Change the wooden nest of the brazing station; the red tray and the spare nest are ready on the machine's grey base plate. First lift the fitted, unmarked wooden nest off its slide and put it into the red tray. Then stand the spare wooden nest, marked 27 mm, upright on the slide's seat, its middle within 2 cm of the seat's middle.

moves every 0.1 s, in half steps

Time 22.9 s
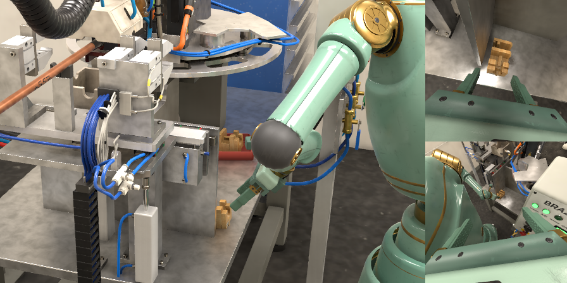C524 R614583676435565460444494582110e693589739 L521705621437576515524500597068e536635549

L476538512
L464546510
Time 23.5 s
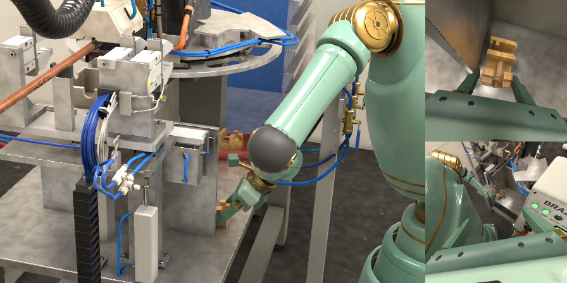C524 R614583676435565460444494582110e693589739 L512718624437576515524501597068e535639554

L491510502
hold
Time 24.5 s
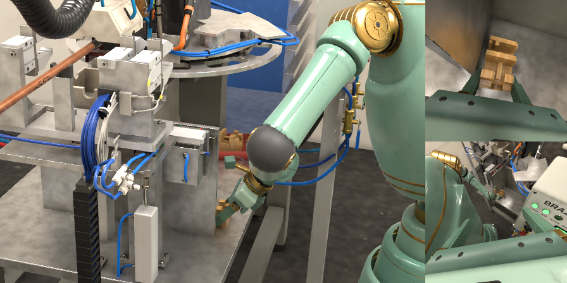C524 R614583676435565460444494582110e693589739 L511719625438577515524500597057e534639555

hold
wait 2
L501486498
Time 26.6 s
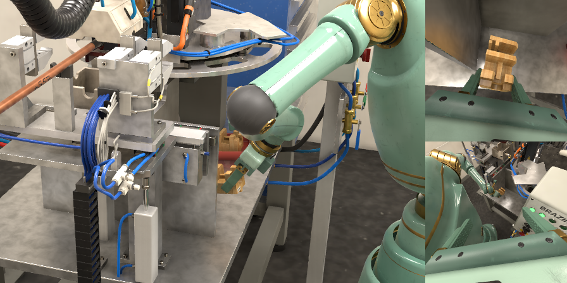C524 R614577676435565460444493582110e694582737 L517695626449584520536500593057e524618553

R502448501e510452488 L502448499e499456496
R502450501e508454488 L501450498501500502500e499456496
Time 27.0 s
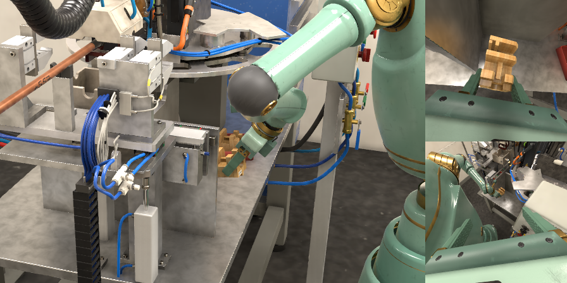C524 R614566676435565460443493582110e696572735 L517684626448583520536500593057e524609552

R501462498e509462490 L500462500e505466497
R500458500e507460490 L500458500e505462497
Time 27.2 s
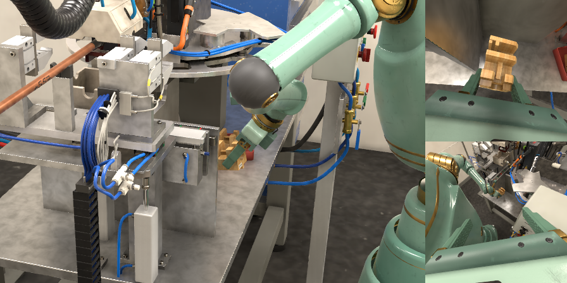C524 R614561676435565460444494582110e697567734 L517680626449583520536500593057e524605552

R500454500e507458490 L501454498e503460497
R501460498e509460490 L501458498e503464497
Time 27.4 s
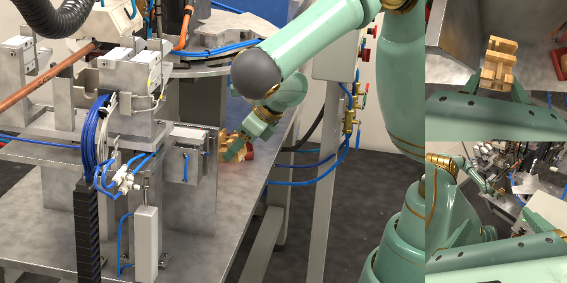C524 R614556676435565460444493582110e698563732 L517675626449583520536500593057e525600551

R500464500e509464492 L500462500e505468497
R502460501e507464492 L502460501e502464499
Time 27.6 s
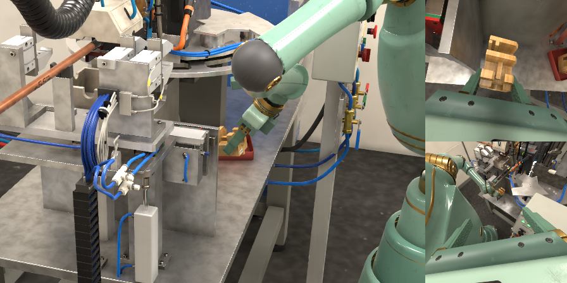C524 R614553675435565460444493582110e698558732 L517672626449583520536500593057e525597551

R502456501e507460492 L502456501e502460499
R500456500e507458492 L500456500e503460497
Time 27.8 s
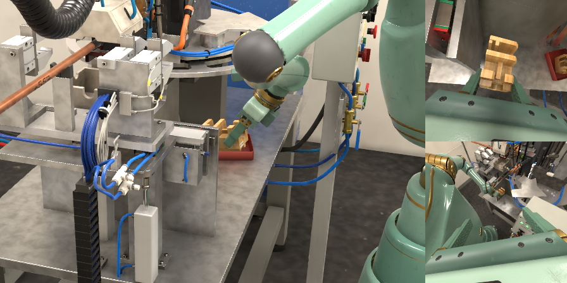C524 R614548676435565460444494582110e699554731 L518667626449583520536500593057e525592551

R500460500e507458492 L501458498e503462497
R500460500e506460493 L501458498e501462498
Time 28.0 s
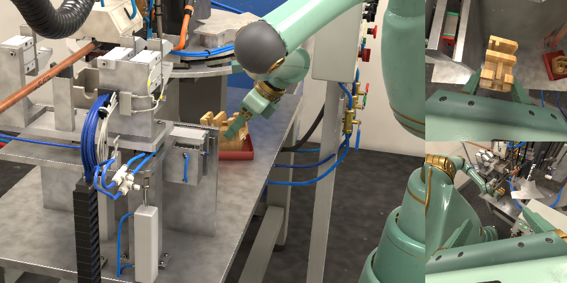C524 R614544676435565460444493582110e700549730 L517662626449583520536500593057e526588551

R500464500e504464495 L500462500e500464500
R500464500e504466495 L500464500e502466501
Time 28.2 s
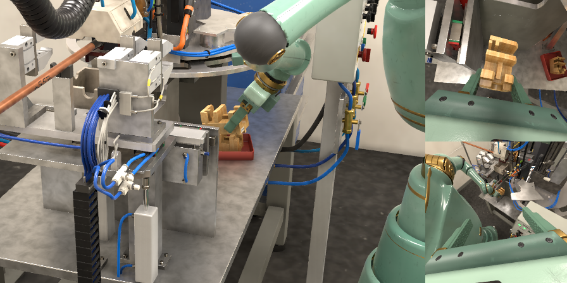C524 R614539676435565460444493582110e700545729 L518658626449583520536500593057e526584551

R500464500e504464495 L500464500e502466499
R502462501e504464495 L500462500e502464499
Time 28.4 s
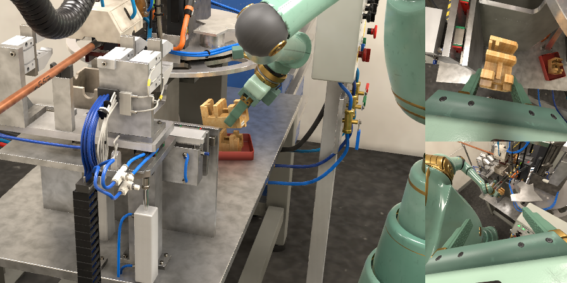C524 R614535676435565460444494582110e700541729 L517654626449583520536500593057e526580550

R502460501e504460495 L502458501e500460500
R500460500e504460495 L502458501e500460500
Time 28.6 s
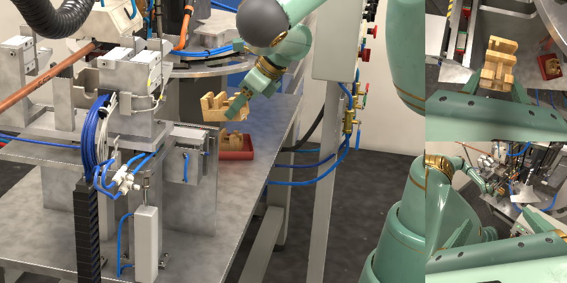C524 R614531676435565460444494582110e701536728 L517650626449583520536500593057e526576550

R500464500e504462495 L501462498e502462501
R500470500e506466495 L501470498e504466501
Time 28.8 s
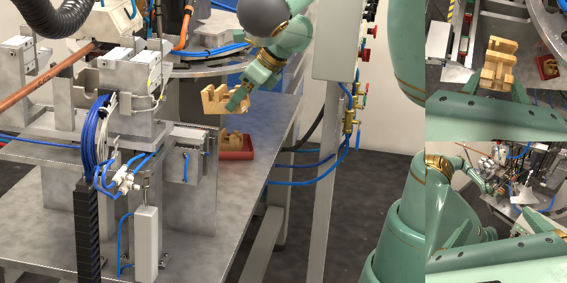C524 R614526676435565460443494582110e701532727 L517644626449583520536500593057e526571550

R500480500e506476495 L500480500e504476501
R500488500e502488499 L500488500500500500500e499486502
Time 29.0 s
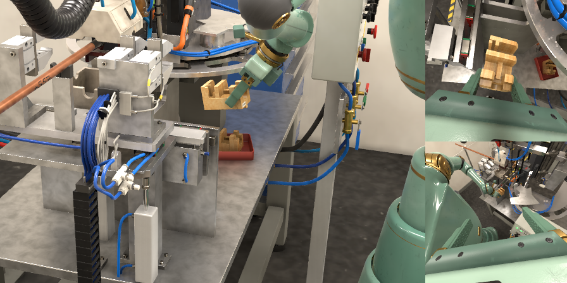C524 R614523676435565460444493582110e702529727 L518642626449584520536500593057e527568551

hold
R500498500
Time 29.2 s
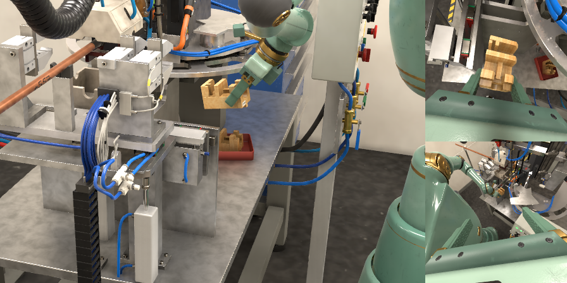C524 R614523676435565460444494582110e702529727 L517642626449584520536500593057e527568551

hold
hold
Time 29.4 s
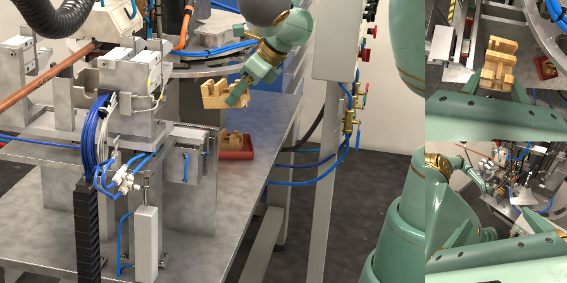C524 R613523676435565460444494582110e702529727 L517642626449584520536500593057e526568551

L488490478501496504500
L473486457502492507500
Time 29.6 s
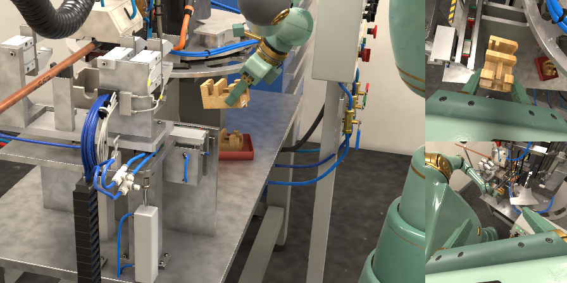C524 R614523676435565460444493582110e702529727 L516641624448583520535500594057e526566550

L460486438503490509500
L451488425504490514500
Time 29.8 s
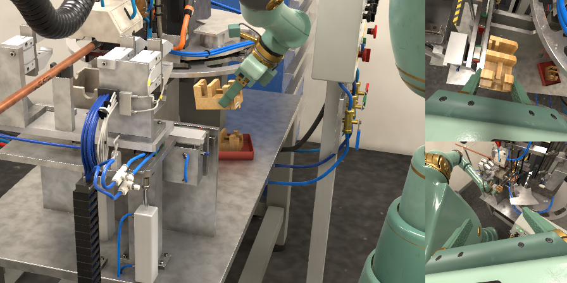C524 R614523676435565460444493582110e702529727 L512640617444581519532500595057e523558548

L447492419504490516500
L445498419504492516500
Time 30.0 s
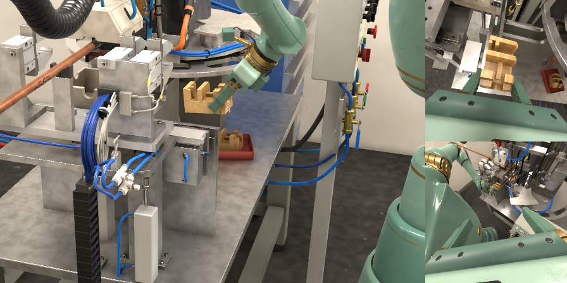C524 R614523676435565460444493582110e702529727 L506639608439577518528500596057e520549548

L449504426504492516500
L460510440502494513500
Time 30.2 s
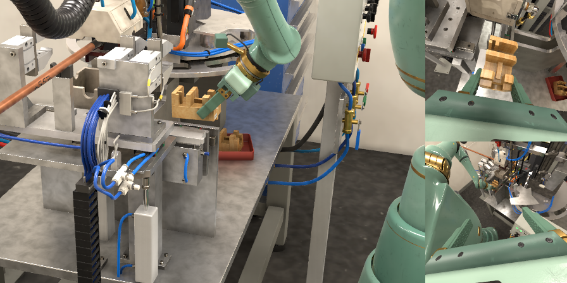C524 R614523676435565460444493582110e702529727 L502640602436575518527500596057e519543549

L474520461500496508500
L489526480499498504500
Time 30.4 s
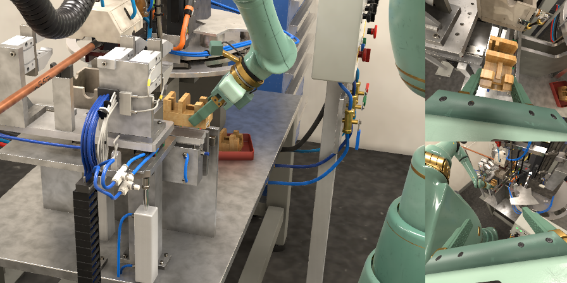C524 R614523676435565460444493582110e702529727 L498642596432572517525500597057e519543548

L497526495
L500520500
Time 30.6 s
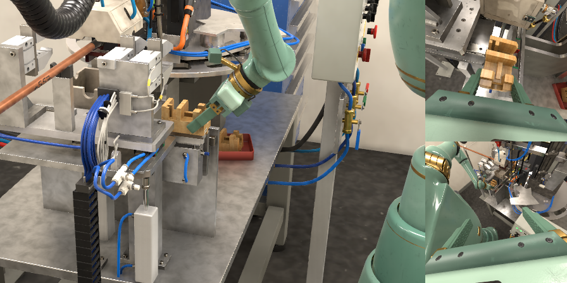C524 R614523676435565460444493582110e702529727 L497646595432571517524500597057e521547547

L502510501
L502502501
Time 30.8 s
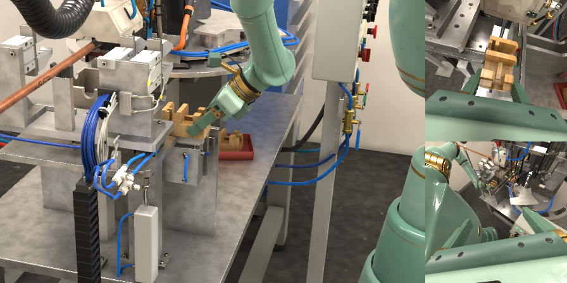C524 R614523676435565460444493582110e702529727 L497647595432571516524500597057e521549546

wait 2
L500500500
L500502500500500500525
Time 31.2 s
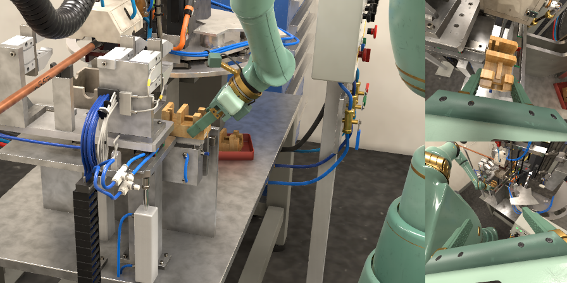C524 R614523676435565460444493582110e702529727 L497647595432571517524500597057e522549546

hold
L501500498
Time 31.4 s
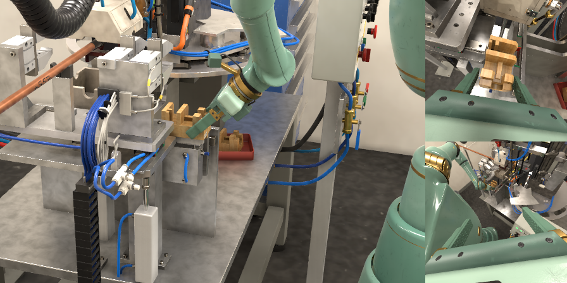C524 R614523676435565460444493582110e702529727 L497648595432571517524500597082e522549546

hold
L502496499
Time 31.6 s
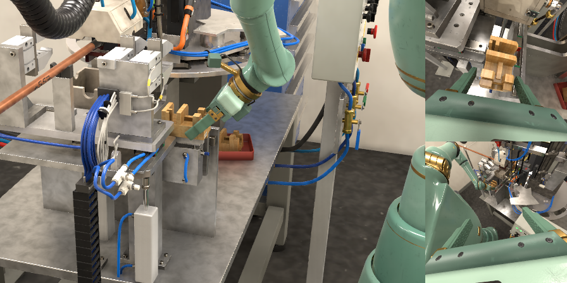C524 R614523676435565460444493582110e702529727 L497648595432571517524500597082e522549546

L511490497
L522478496
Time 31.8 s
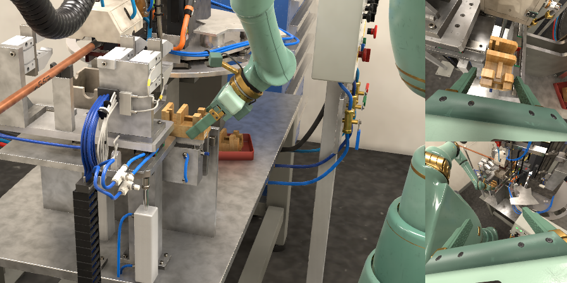C524 R614523676435565460444493582110e702529727 L498647594432571517524500597082e521548546

L536462492
L548450487
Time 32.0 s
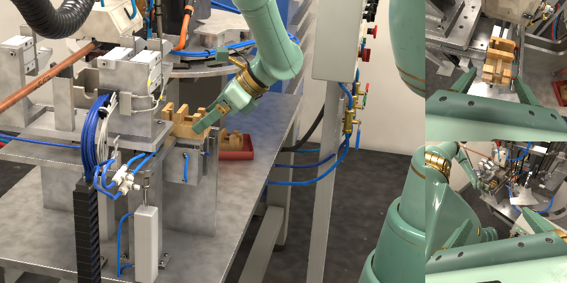C524 R614523676435565460444493582110e702529727 L500644594432571517524500597082e520544548

L557442486
R502500501 L556442488
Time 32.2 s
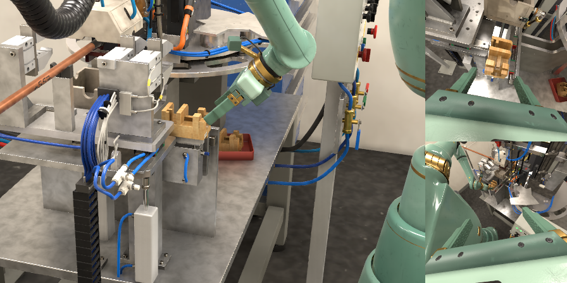C524 R614523676435565460444493582110e702529727 L508636592432571517524500597082e517538550

L543456490
L529470492
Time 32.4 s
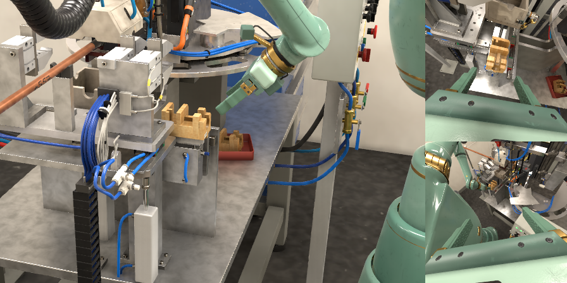C524 R614523676435565460444493582110e702529727 L513631591432572517524500597082e516535552

L514484496
hold
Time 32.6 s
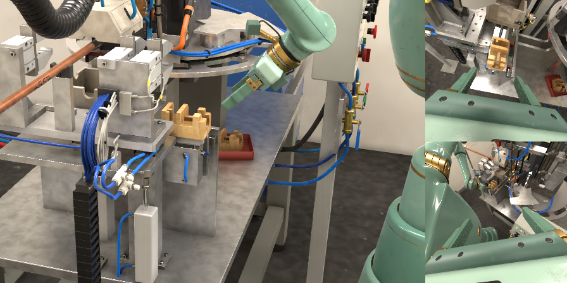C524 R614523676435565460444493582110e702529727 L515629590432571516524500597082e516534553

hold
hold
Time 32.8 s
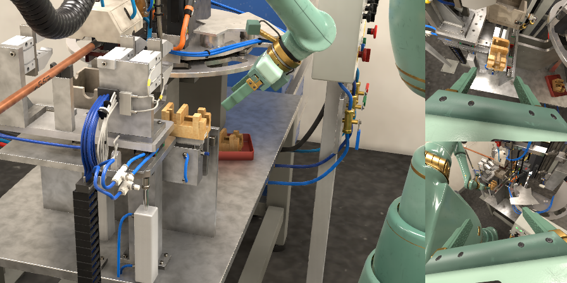C524 R614523676435565460444493582110e702529727 L515629590432571516524500597082e516534553

hold
hold
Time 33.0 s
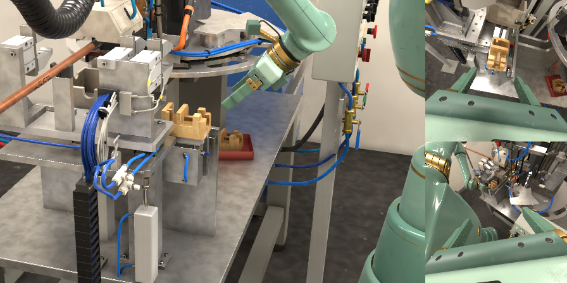C524 R614523676435565460444493582110e702529727 L515629590432571516524500597082e516534553

hold
hold
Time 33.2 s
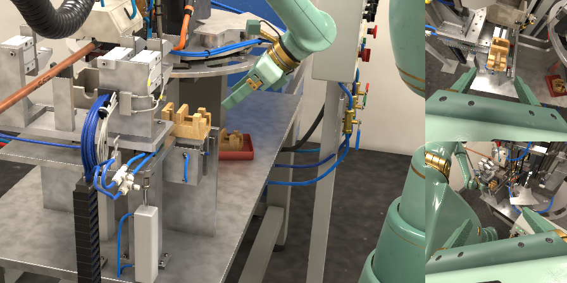C524 R614523676435565460444493582110e702529727 L515629590432571516524500597082e516534553

hold
hold
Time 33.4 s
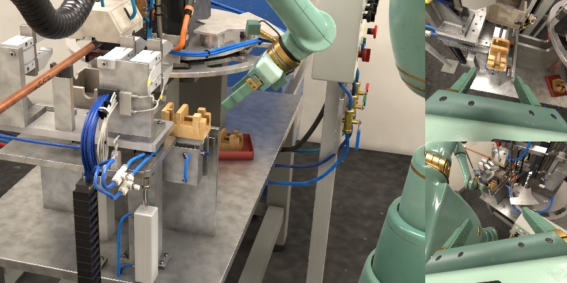C524 R614523676435565460444493582110e702529727 L515629590432571516524500597082e516534553

done
